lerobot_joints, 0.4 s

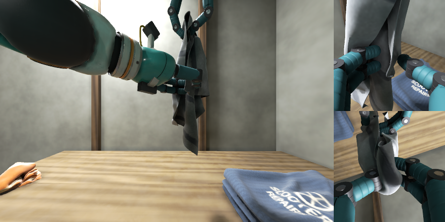R joints 129 49 -71 83 103 -97 -10, 479 -52 1312, 42 7 -91, 22 96 18, 0, tips 0 -5 141, 12 9 145, -12 8 145. L joints 109 59 -97 131 -8 -46 -154, 472 -54 1178, 68 -73 -9, -73 -68 -1, 21, tips 0 20 146, 12 -19 147, -12 -19 146. Torso joints 485. Base. Head 0 0. Camera 198 0 1115, 100 0 0, 0 -100 0
{"right_j1.pos": 128.7, "right_j2.pos": 49.1, "right_j3.pos": -70.6, "right_j4.pos": 82.8, "right_j5.pos": 103.0, "right_j6.pos": -97.4, "right_j7.pos": -9.7, "right_grip.pos": 0, "right_thumb_x.pos": 0.0, "right_thumb_y.pos": -5.3, "right_thumb_z.pos": 141.1, "right_index_x.pos": 11.5, "right_index_y.pos": 9.3, "right_index_z.pos": 145.1, "right_middle_x.pos": -11.5, "right_middle_y.pos": 8.1, "right_middle_z.pos": 144.6, "left_j1.pos": 109.4, "left_j2.pos": 58.7, "left_j3.pos": -97.0, "left_j4.pos": 131.2, "left_j5.pos": -7.6, "left_j6.pos": -45.9, "left_j7.pos": -154.1, "left_grip.pos": 17, "left_thumb_x.pos": 0.0, "left_thumb_y.pos": 19.6, "left_thumb_z.pos": 145.5, "left_index_x.pos": 11.5, "left_index_y.pos": -19.4, "left_index_z.pos": 146.8, "left_middle_x.pos": -11.5, "left_middle_y.pos": -18.6, "left_middle_z.pos": 146.2, "t1.pos": 485.4, "forward.pos": 0.0, "left.pos": 0.0, "turn_left.pos": 0.0, "pan.pos": -0.1, "tilt.pos": 0.0}

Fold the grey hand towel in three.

{"right_j1.pos": 128.7, "right_j2.pos": 49.1, "right_j3.pos": -70.6, "right_j4.pos": 82.8, "right_j5.pos": 103.0, "right_j6.pos": -97.4, "right_j7.pos": -9.7, "right_grip.pos": 0, "right_thumb_x.pos": 0.0, "right_thumb_y.pos": 15.6, "right_thumb_z.pos": 128.1, "right_index_x.pos": 11.5, "right_index_y.pos": -12.5, "right_index_z.pos": 133.9, "right_middle_x.pos": -11.5, "right_middle_y.pos": -10.5, "right_middle_z.pos": 135.3, "left_j1.pos": 109.4, "left_j2.pos": 59.3, "left_j3.pos": -97.0, "left_j4.pos": 131.8, "left_j5.pos": -7.7, "left_j6.pos": -45.9, "left_j7.pos": -154.1, "left_grip.pos": 6, "left_thumb_x.pos": 0.0, "left_thumb_y.pos": 9.2, "left_thumb_z.pos": 142.6, "left_index_x.pos": 11.5, "left_index_y.pos": -10.8, "left_index_z.pos": 144.8, "left_middle_x.pos": -11.5, "left_middle_y.pos": -11.6, "left_middle_z.pos": 144.4, "t1.pos": 485.4, "forward.pos": 0.0, "left.pos": 0.1, "turn_left.pos": 0.0, "pan.pos": -0.2, "tilt.pos": 0.1}
